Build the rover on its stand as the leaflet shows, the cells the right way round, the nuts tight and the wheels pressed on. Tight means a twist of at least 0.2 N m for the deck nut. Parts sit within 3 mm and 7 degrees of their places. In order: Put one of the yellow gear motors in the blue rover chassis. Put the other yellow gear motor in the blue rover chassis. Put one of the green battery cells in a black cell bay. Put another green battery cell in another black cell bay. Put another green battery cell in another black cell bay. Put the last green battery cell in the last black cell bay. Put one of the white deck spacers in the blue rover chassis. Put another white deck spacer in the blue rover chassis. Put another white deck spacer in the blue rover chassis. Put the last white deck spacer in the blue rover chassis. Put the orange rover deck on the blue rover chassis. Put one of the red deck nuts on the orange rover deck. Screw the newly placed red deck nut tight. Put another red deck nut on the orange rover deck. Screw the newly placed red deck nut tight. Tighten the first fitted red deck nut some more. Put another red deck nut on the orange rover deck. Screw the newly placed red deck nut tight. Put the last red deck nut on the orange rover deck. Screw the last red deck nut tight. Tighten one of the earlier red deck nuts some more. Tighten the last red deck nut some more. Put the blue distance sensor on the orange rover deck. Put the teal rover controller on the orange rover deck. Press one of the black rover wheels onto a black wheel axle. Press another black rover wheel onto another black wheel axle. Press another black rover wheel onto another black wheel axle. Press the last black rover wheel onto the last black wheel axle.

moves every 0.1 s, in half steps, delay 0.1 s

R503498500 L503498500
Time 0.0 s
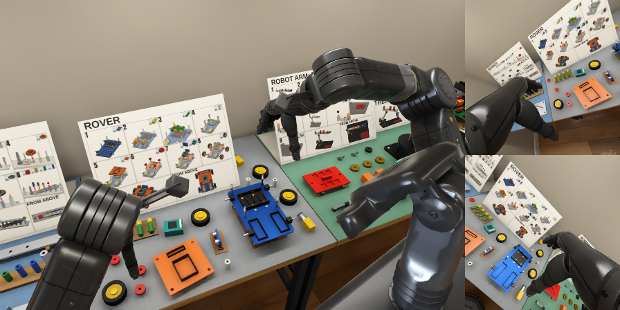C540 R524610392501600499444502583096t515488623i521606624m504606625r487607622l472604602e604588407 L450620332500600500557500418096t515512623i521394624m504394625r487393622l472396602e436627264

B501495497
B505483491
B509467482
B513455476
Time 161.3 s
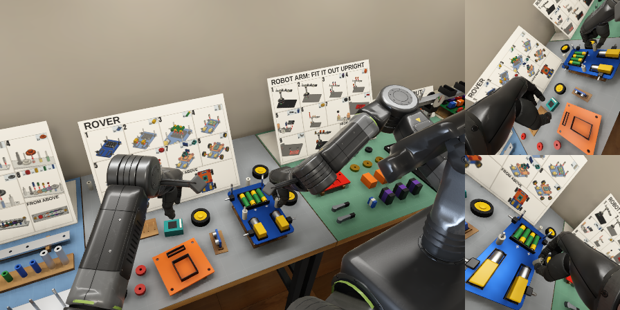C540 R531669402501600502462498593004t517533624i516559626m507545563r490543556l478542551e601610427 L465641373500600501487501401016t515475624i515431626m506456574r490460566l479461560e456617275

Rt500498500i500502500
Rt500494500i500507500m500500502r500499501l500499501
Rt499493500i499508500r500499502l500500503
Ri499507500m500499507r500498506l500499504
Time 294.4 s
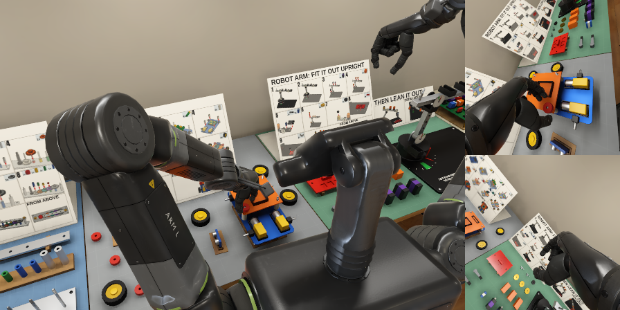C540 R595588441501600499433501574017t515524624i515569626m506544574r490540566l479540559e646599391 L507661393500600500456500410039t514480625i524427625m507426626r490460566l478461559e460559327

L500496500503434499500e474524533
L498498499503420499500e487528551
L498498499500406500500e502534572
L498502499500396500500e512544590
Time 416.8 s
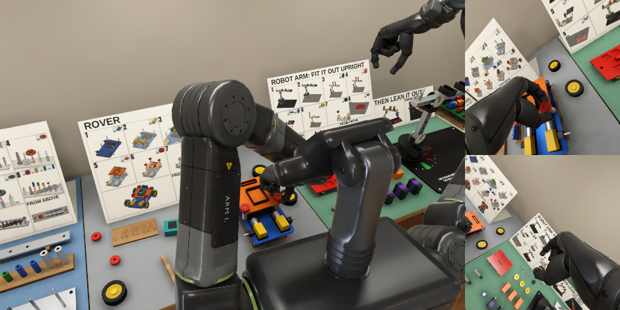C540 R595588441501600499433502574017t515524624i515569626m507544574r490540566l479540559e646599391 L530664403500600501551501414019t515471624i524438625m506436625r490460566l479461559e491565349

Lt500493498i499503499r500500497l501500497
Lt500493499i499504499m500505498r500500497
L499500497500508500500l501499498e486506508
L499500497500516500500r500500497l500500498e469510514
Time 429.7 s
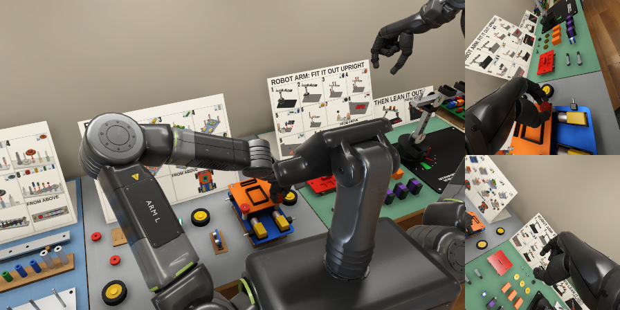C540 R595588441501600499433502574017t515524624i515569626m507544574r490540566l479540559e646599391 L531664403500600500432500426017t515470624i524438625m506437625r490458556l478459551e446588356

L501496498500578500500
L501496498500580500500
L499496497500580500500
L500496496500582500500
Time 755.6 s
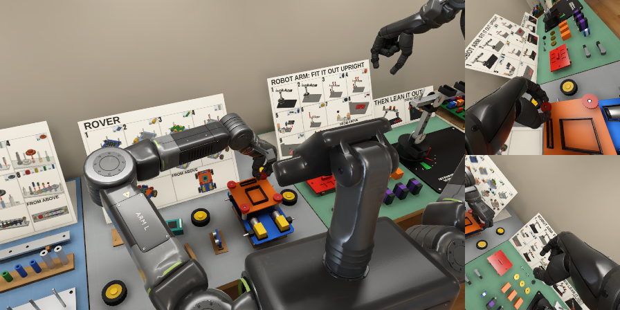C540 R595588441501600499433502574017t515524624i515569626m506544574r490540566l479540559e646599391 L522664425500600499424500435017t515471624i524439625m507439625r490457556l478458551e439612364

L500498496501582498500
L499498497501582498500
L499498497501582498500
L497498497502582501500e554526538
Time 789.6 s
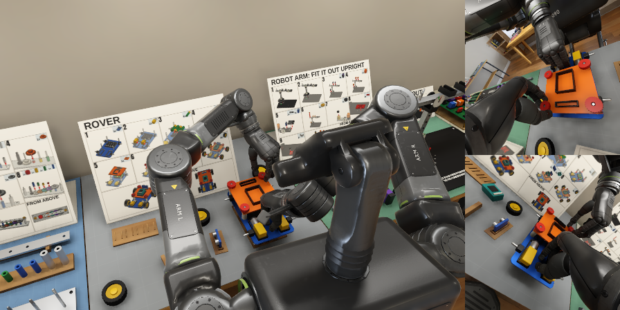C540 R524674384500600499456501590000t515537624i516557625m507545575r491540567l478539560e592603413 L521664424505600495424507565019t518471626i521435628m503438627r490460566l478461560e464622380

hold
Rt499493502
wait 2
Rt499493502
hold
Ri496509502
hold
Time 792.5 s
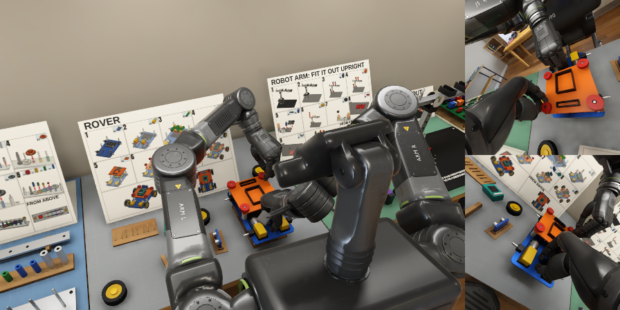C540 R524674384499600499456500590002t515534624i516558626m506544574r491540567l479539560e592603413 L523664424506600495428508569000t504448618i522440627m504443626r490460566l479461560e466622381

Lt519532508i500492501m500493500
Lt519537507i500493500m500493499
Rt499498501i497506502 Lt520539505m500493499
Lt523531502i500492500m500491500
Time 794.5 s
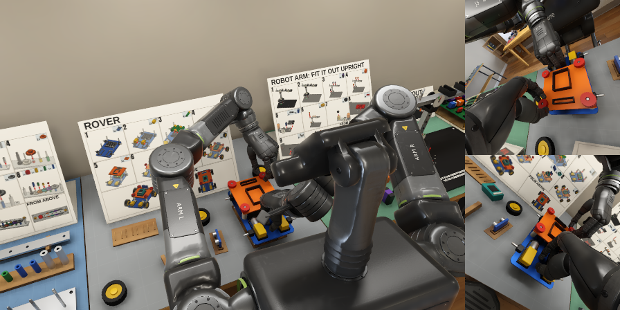C540 R524674384500600499456501590000t515537624i516557625m506544574r491540567l479539560e592603413 L520664425504600495427507568018t515462624i521429625m504428626r490460566l479461560e466622380

Ri498505502 L511486494
Rt500499501 L508486495
Rt500498501
hold
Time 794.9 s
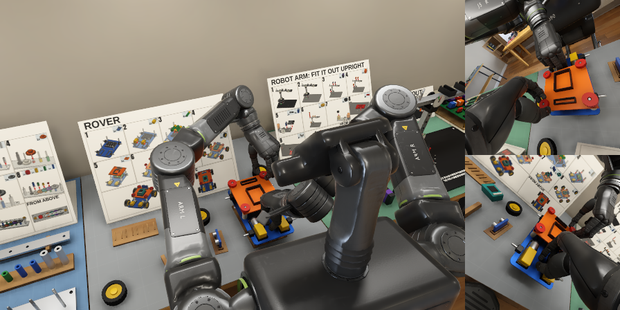C540 R524674384500600500456500590000t515538624i516557625m506544574r491540567l479539560e591602413 L521662424504600495427506569018t519463625i521429625m505430626r490460566l479461560e466620380

Rt500499500
Ri498506502
hold
Ri497507502
hold
Ri497508501
hold
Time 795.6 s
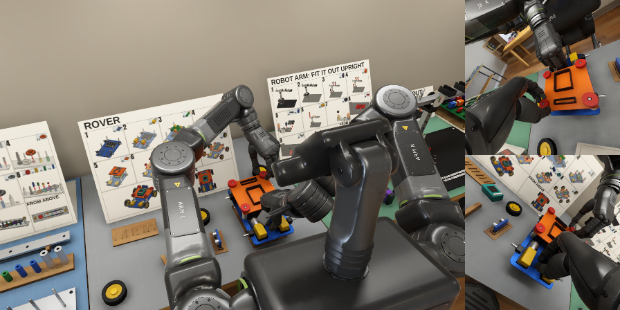C540 R524674384500600500456500590000t515536624i516556626m506544574r491540567l479539560e591602412 L521662424504600495428507569018t519463625i521429625m505430626r490460566l479461560e466620380

hold
Ri497508501 L505494498
Ri497509501 L505496498
L506500496
L506502496
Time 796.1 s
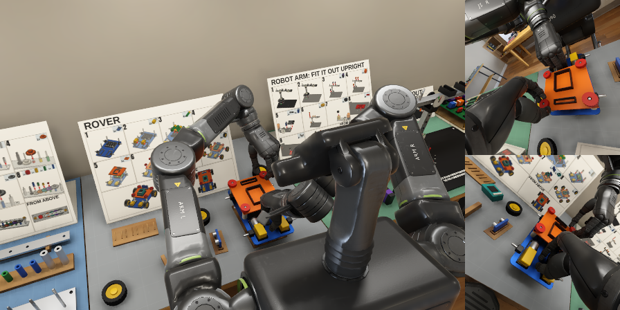C540 R524674384500600500456500590000t515536624i516557625m506544574r491540567l479539560e591602413 L521662424505600495428507569018t519463625i521429625m505430626r490460566l479461560e466620380

L506504496
L505504498
L505506498
Rt500499500
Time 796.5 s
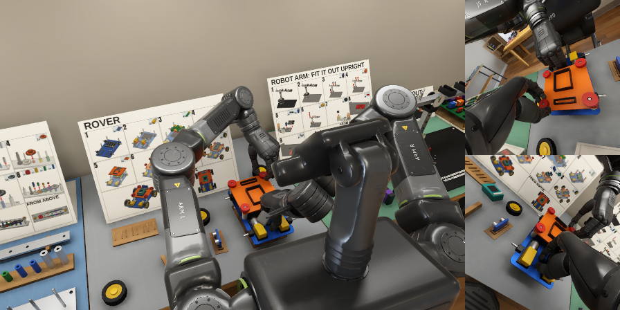C540 R524674384500600500456500590000t515537624i516558625m506544574r491540567l479539560e591602413 L521663424505600495427507568018t519463625i521429625m505431626r490460566l479461560e466621380

L506502496
hold
hold
Ri498507502
Rt501498501
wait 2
Ri498507502
Rt501497501 Lt497509499i500500501m499497499
Lt497516499i500503501m499495498
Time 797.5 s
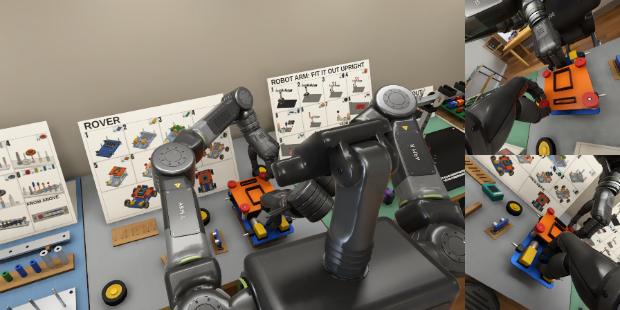C540 R524674384500600499456501590000t515537624i516558625m506544574r491540567l479539560e592602413 L521664425505600495427507569018t519463625i521429625m505431626r490460566l479461560e466621381

L506500496t497516499i500505501m498493498
Lt498520499i500500501m500498500
Lt499511500i500498500m500501501
Rt501496501i498506502 Lt499503500i500496499m501503501
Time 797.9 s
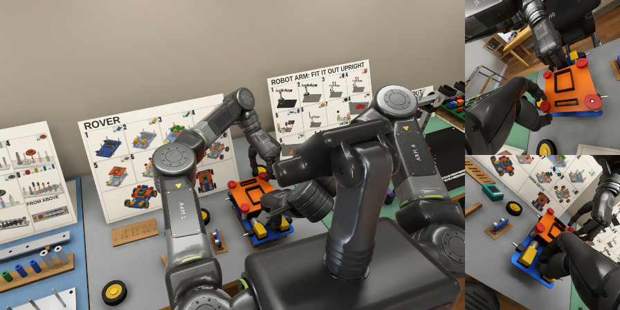C540 R524674384500600500456500590000t515537624i516558626m506544574r491540567l479539560e592602413 L522664424505600495428507569036t516480624i521433626m503425624r490460566l479461560e467622381

Lt500497501
Ri498506501 Lt500496501
Rt500497500
hold
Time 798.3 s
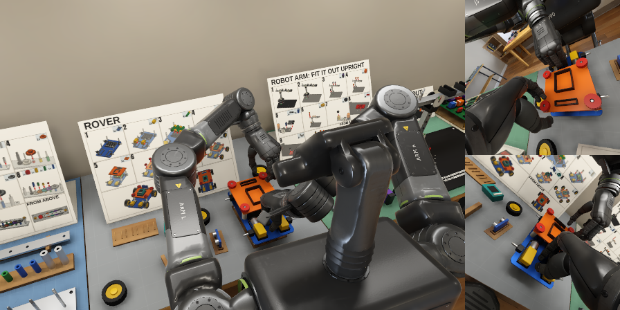C540 R524674384500600500456500590000t516536625i516557626m506544574r491540567l479539560e592602412 L522664424505600495428507569040t515483624i521429625m504428625r490460566l479461560e467622381

Lt500499500
Rt499498500
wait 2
Rt499499501 L500496496
Rt499500501 L500496496501500503500
L500496494
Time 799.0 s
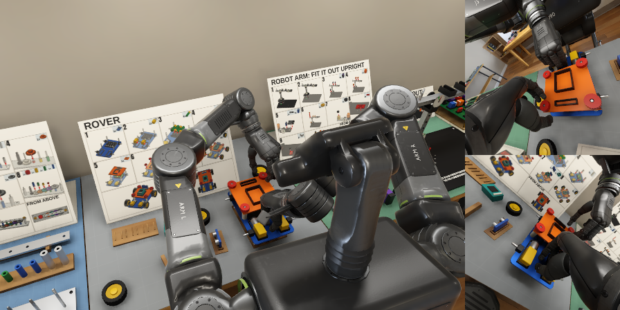C540 R524674384500600500456500590001t515535624i516557626m506544574r491540567l479539560e592602413 L522664424505600495428507569038t515482625i521429625m504428625r490460566l479461560e466622381

Ri498506501
L500496496502500501500
hold
hold
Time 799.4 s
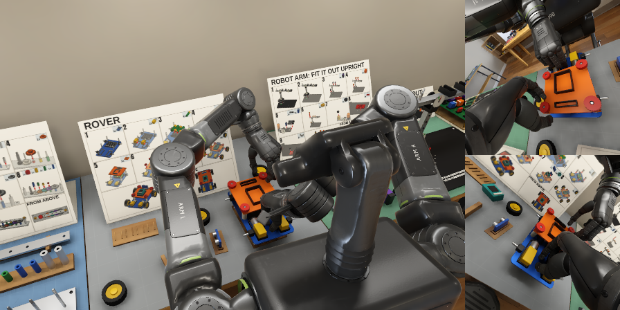C540 R524674384500600499456501590000t515536625i516559626m506544574r491540567l479539560e592602413 L522664423504600496428505569038t515482625i521429625m504428625r490460566l479461560e466621380

Ri498505501
Rt498499500i498504501 L500500500
hold
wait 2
L500500500
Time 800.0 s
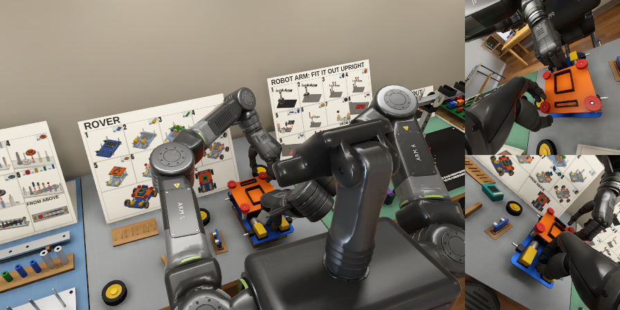C540 R524674384500600499456501590000t515536625i516558626m506544574r491540567l479539560e592602413 L522664423503600496428505569038t515482625i521429625m504428625r490460566l479461560e466621380

hold
Ri499504500
L499500497
hold
Ri499502501
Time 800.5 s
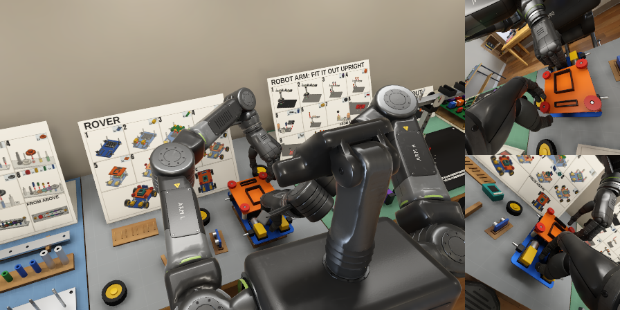C540 R524674384500600499456501590000t515536624i516559625m506544574r491540567l479539560e592602413 L522664423503600496428505569038t515482625i521429625m504428625r490460566l479461560e466621380

hold
hold
Ri499502501 Lt500487500i500507501m500508501
hold
Li500507500m500508500
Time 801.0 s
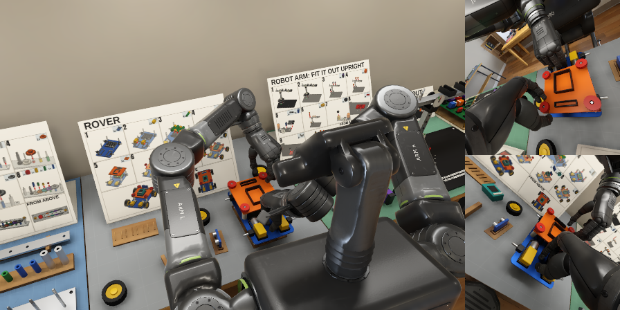C540 R524674384500600499456501590000t515536625i516558626m506544574r491540567l479539560e592603413 L522664423503600496428505569029t515476625i521432626m504432626r490460566l479461560e466621380

Rt498500500 Li500506499m500505499
Lt499495499m500504500
Lt499493498i500506499m500507499
Ri499502500 Lt499490497i500507499m500508498
Lt500488496i500509499m500510497
Rt497501499 Lt500487496i499510498m501510496
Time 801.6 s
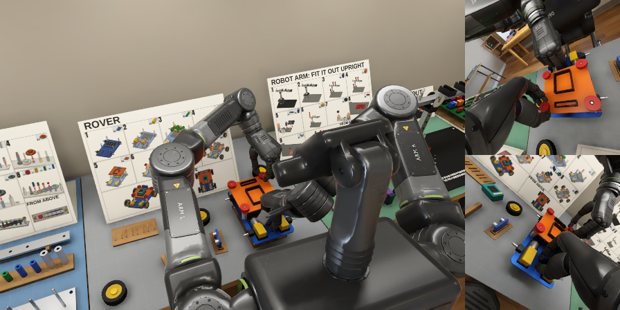C540 R524674384500600499456501590000t515536625i516558626m506544574r491540567l479539560e592602413 L522664423503600496428505569018t515471625i521438626m504438626r490460566l479461560e466621380

Rt497501500 Lt500485495i499510497m501510495
Lt500483495m502509495
Ri499501501
hold
Rt499499500 Lt500488500i500508499m499508500
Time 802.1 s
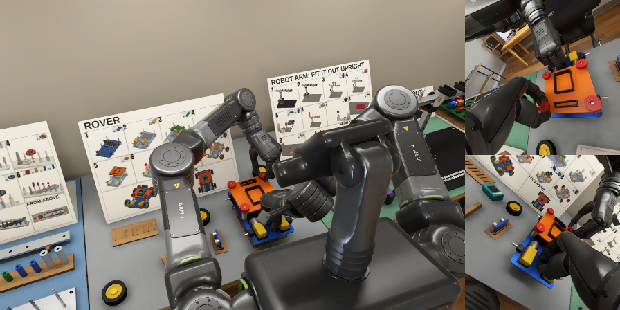C540 R524674384500600499456501590000t514537624i516558626m506544574r491540567l479539560e592603413 L522664423503600496428505569017t515471624i521439626m505439626r490460566l479461560e466621380

Ri499501500 Lt500487500
hold
Lt499486498
Lm500508498
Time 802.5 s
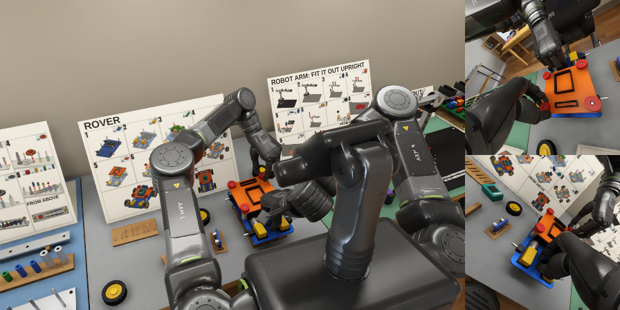C540 R524674384500600499456500590000t514536624i516558626m506544574r491540567l479539560e592603413 L522664423504600496428505569017t515471627i522439627m503439628r490460566l479461560e466621380

Lt498487497
Rt500499500
hold
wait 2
L500502500500512500500
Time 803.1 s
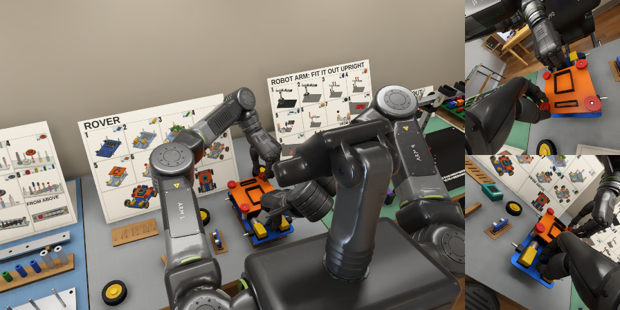C540 R524674384500600499456500590000t514536624i516557625m506544574r491540567l479539560e592603413 L522664423503600496428505569017t514471627i522439627m502440629r490460566l479461560e466621380

Rt501500500 L498502499500526500500
L500502500500534500500
L500502500500534500500
L500504500502532501500
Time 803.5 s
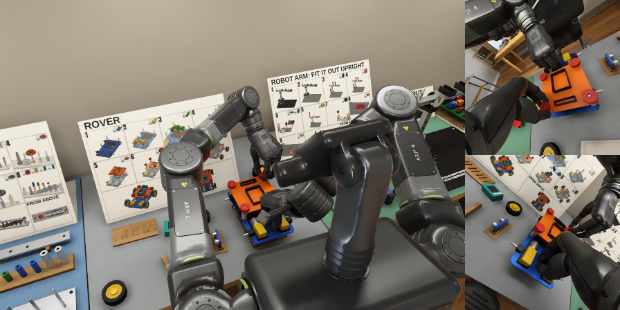C540 R524674384500600499456500590000t514536624i516557625m506544574r491540567l479539560e592603413 L521664423503600496440505579016t514470627i522439627m502439629r490460566l479461560e470621382

L501504498502532501500
Rt501501501 L501504498502534501500e543494506
L501504498499534502500t502490498e545486505
L501504498499534502500t503491498m501506498e549470500
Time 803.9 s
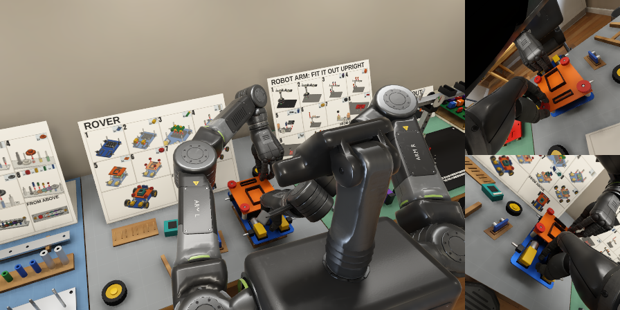C540 R524674384500600499456501590000t514536624i516558626m506544574r491540567l479539560e592602413 L521664424502600496458504591010t513467626i523442627m502442628r490460566l478461560e478621383

Rt501500500 L501504498500532500500i499506498e552462499
Rt502499500 L500502500500522500500t500491498i499506499m501506499
hold
Lt497492498m501506499
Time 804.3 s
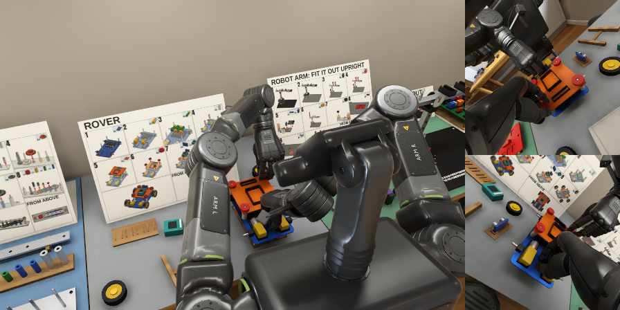C540 R524674384500600499456501590000t515537624i516558626m506544574r491540567l479539560e592602413 L521664423501600496475505597009t518467626i523442627m501444628r490460566l478461560e487615383

Lt496492498i498507498
Rt501499500i499501500
Lt495490497
hold
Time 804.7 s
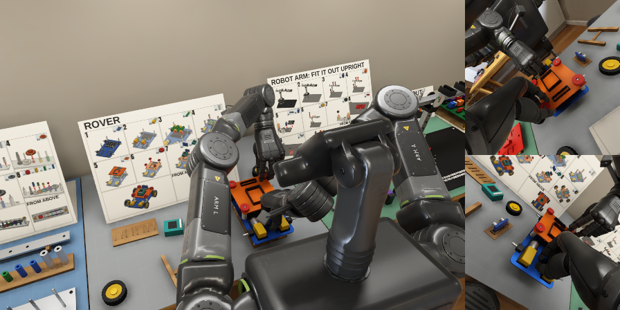C540 R524674384500600499456501590000t515536624i516557625m507544575r491540567l478539560e592602413 L521664423502600496475505597015t521470627i524439628m500442630r490460566l478461560e487615383

hold
Rt501499501 Lt495488497
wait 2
Lt495494498i500503498m506501496
Lt495499498i501495499m506493497
Lt494505497i500490498m505490496
L498502495t494509498i499489498m503489497
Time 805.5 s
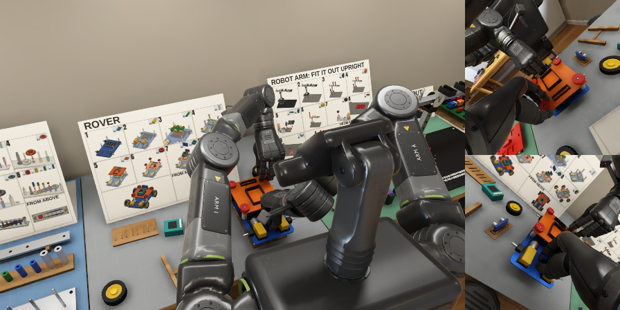C540 R524674384500600499456501590000t515537625i516558625m507544575r491540567l478539560e592603413 L522664424502600496475505597019t521470626i525436627m504438627r490460566l478461560e487616383

Rt501498500 Li499493499m502491499
Lm501495500
hold
Rt501498501
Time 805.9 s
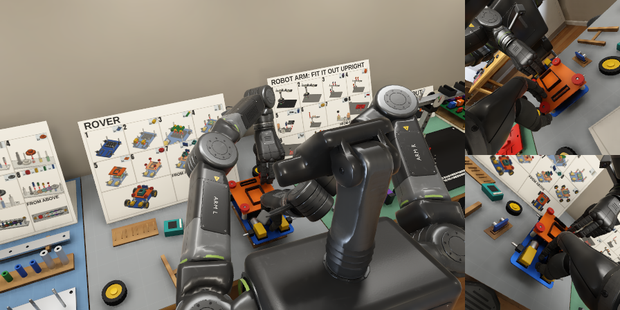C540 R524674384500600499456501590000t515536624i516557625m506544574r491540567l479539560e592602413 L521665423501600495475505597036t515479624i524427626m506427625r490460566l479461560e487615383

L499498497500496500500
L499498497500490500500
L498498499500482500500
Rt500497501 L498498499500474500500e468508500
L498498499500466500500e451514498
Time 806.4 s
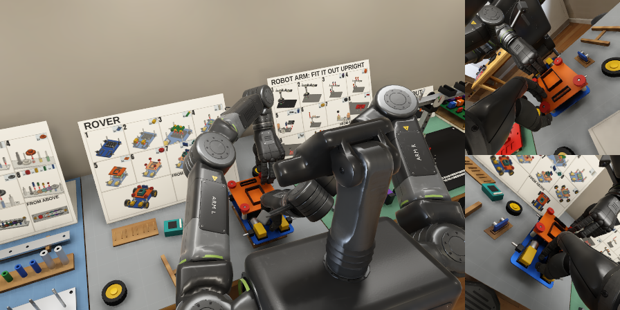C540 R524674384500600499456501590000t515537624i516558625m506544574r491540567l479539560e592602413 L521664423501600496469505595037t515479624i524427626m506427625r490460566l479461560e485615383

L499498497500458500500e439520498
L499498497500450500500
L501498498501444498500
L501498498501442498500e427506483
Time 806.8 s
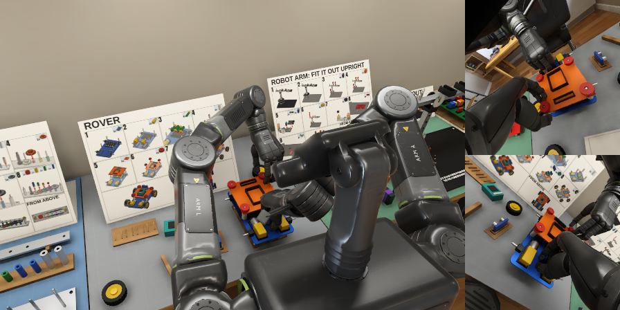C540 R524674384500600499456501590000t515537624i516557625m506544574r491540567l479539560e592603413 L522664424502600496445504583037t515479624i524427626m506427625r490460566l479461560e474618382

L500498500501442498500
Rt500496501 L498500499500442500500e431512478
L498500499500442500500
Ri499501501 L499498497501446498500
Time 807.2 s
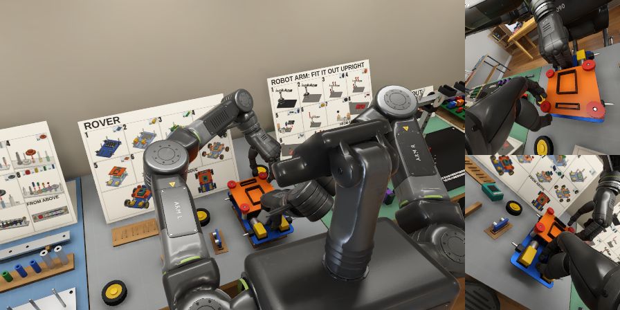C540 R524674384500600499456501590000t515537624i516558625m506544574r491540567l479539560e592603413 L522664424503600497417504556037t515479624i524427626m506427625r490460566l479461560e461619378

L499496497501452498500
L499498497501460498500e461486479
L501498498500468500500
L501498498500476500500
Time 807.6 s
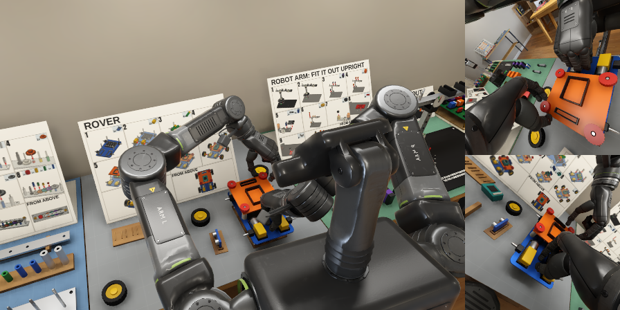C540 R524674384500600499456501590000t515536625i516556626m506544574r491540567l479539560e592603413 L522664424504600499403504525037t515479624i524427626m506427625r490460566l479461560e451618374

L501498498500484500500
Ri498503501
hold
hold
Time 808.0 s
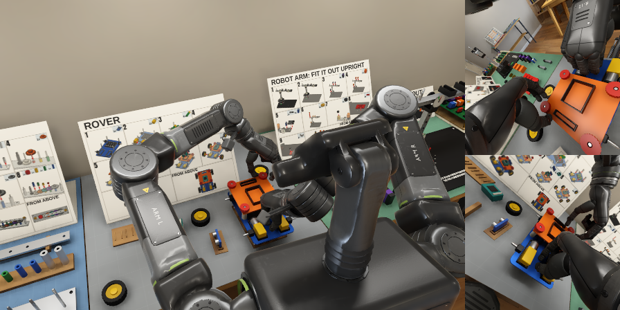C540 R524674384500600499456501590000t515536625i516556626m506544574r491540567l479539560e592603413 L522664424504600499401504513037t515479624i524427626m506427625r490460566l479461560e448616372

Ri498504500
hold
Rt500497500i498505500
hold
hold
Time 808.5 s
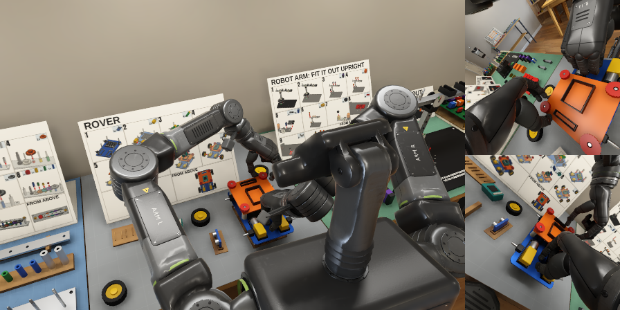C540 R524674384500600499456501590000t515536624i516557625m506544574r491540567l479539560e592603413 L522664424504600499401504513037t515479624i524427626m506427625r490460566l479461560e448616372

hold
Lt500495501i500507500m500505500
L499500497
Lt500495500i500507500m500506500
Rt499497501 Lt500493500i500507500m500506500
Lt500493500i500507500m500505500
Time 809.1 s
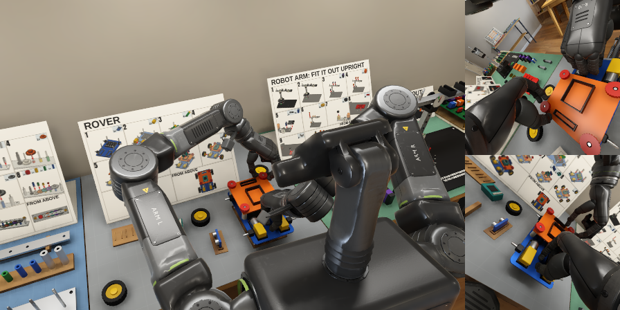C540 R524674384500600499456501590000t515536624i516557625m507544574r491540567l478539560e592603413 L522664424504600499401504513028t515476625i524434626m506432626r490460566l478461560e448616372

Lt500494500i500507500m500506500
Ri498504501 Lt500492499i500503499m500506499
Lt500491499m500507499
Rt499497502 Lt500490499m500507499
L496502499t500489499i499503499
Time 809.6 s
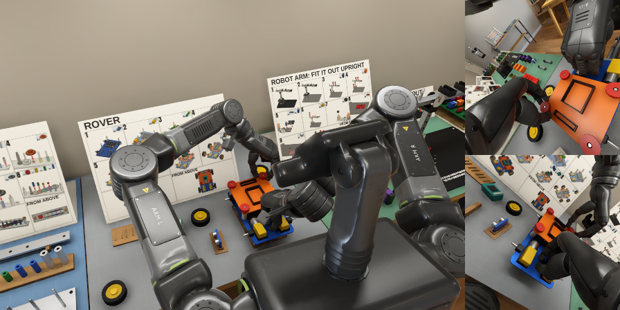C540 R524674384500600499456501590000t515536624i516557625m507544575r491540567l478539560e592603413 L522664424504600499401504513021t515473626i525437626m507436627r490460566l478461560e448616372

Lt500488498m500509498
Ri498504501 Lt500487498
Rt500495501 Lt500486498m500510498
Lm499511498
Rt500494501i498503501 Lt500485498
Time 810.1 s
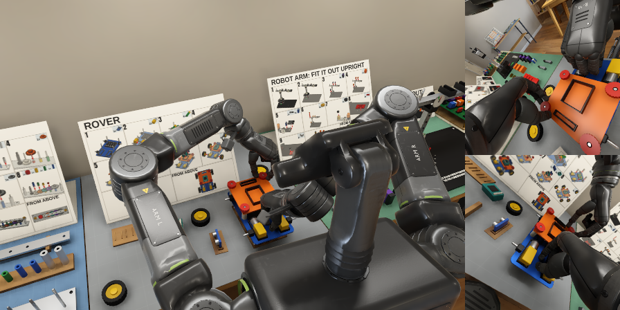C540 R524674384500600499456501590000t515538625i516558626m507544575r491540567l478539560e592603413 L522664424505600499401505513020t515472627i525437626m507436628r490460566l478461560e448616372

Lt500486497i499505499m499508497
L499504497500502500500t500479493i498510497m500510494r500499498l501499498
L500504496498508499500t501470488i497515495m500514492r500500497l501500497
L500502496498514499500t501469487i496515495m500515492
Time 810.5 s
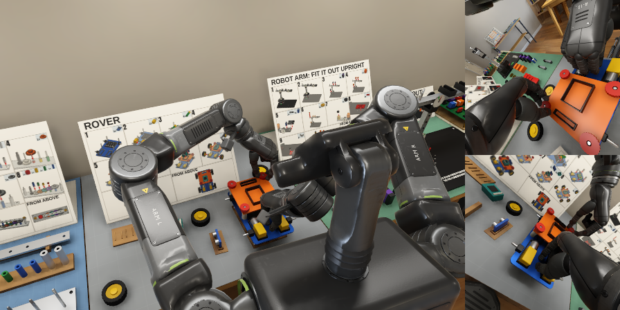C540 R524674384500600499456501590000t515536625i516557626m506543574r491540567l479539560e592603413 L522664424504600500401504514010t517465626i525438626m505441627r490460566l478461560e447616372

L501502496500520500500r500500497l501500497
L503502499500524500500r500500497
L502502501500526500500r500500497l501499498
L503502499500526500500r500500497l501499498e528504515
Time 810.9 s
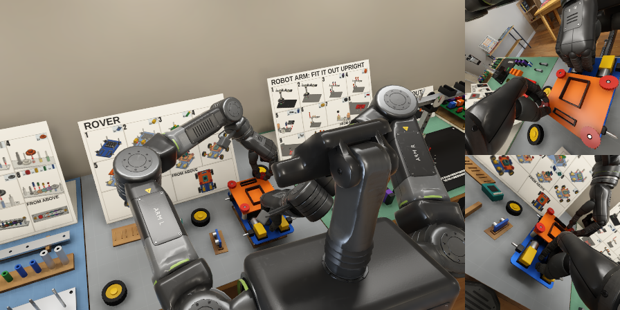C540 R524674384500600499456501590000t515536625i516557626m506543574r491540567l479539560e592603413 L521664424505600499403505525007t519463626i524442625m504441627r490460562l479461556e450618373

Rt500494501 L503502499500528500500r500500497l500499498
L503500499500524500500l500500498
Ri498505501 L501502498500520500500r500499498l500500498
Ri498505500 L501500496500512500500t497472488l500499498
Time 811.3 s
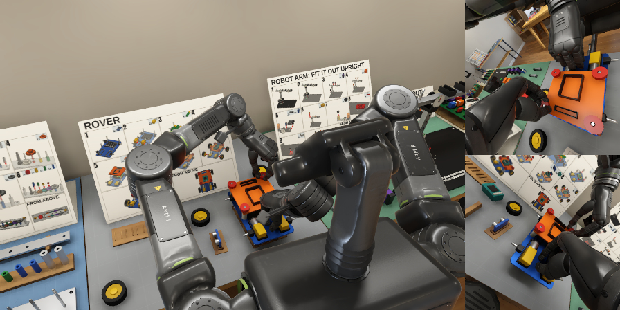C540 R524674384500600499456501590000t515536624i516557626m506543574r491540567l479539560e592602413 L521664424505600498409505541006t521462625i524441626m505441626r490460559l478460554e455619376

Rt500495501 L501500496
L501500496500502500500r500499499l500499499
hold
Ri498504501
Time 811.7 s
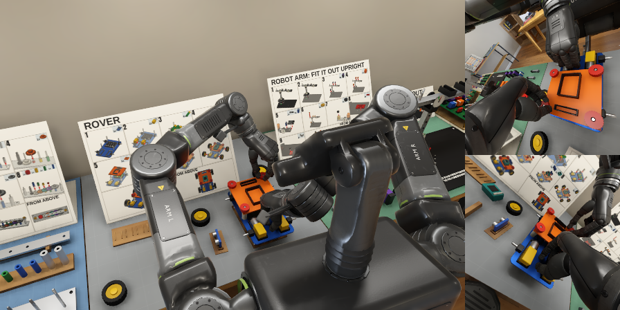C540 R524674384500600499456501590000t515536624i516558625m506544574r491540567l479539560e592602413 L521664424504600497411505546006t522462625i523441626m505441626r490459557l478459552e456619377

Lt494475489r499499499l500499499
L499498502t492480491i499508497m501513494
Ri498503501 Lt491484492i499507497m500514493r499499499
hold
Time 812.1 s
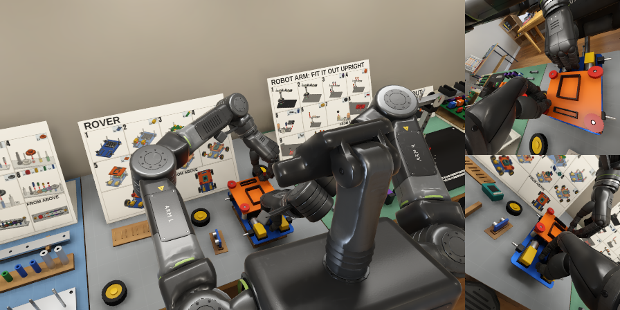C540 R524674384500600499456501590000t515536624i516559625m506544574r491540567l479539560e592603413 L522665423504600497412505546000t528450622i522446624m505442626r490458556l478458551e456620377

hold
R503516497t501495502i498503501 L495498507502508501500t490489494
L495498507502518501500
R503518497 L495498507502524501500
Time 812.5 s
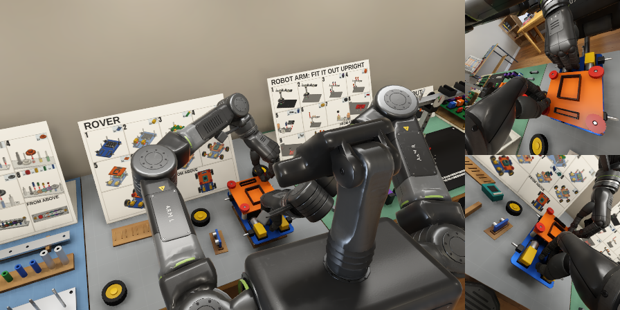C540 R524674384500600499456500590000t515536624i516558625m506544574r491540567l479539560e592603413 L522665423504600497413505548000t528446620i522445624m505445625r489457556l478458551e457620377

Ri498502501 L495498507500524500500
L495498507500516500500
Rt501494501
hold
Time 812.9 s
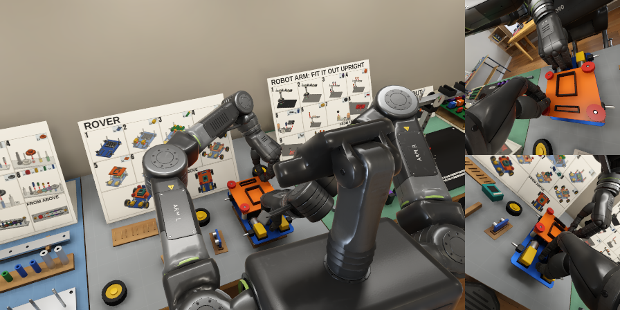C540 R524674384500600499456500590000t515537625i516558626m506544574r491540567l479539560e592603413 L522665423504600496421506561000t528446619i522444624m505447624r489457556l478458551e462621379

hold
hold
Ri498503500
hold
hold
Rt502495501
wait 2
Rt502496502 L496496505
L499496504
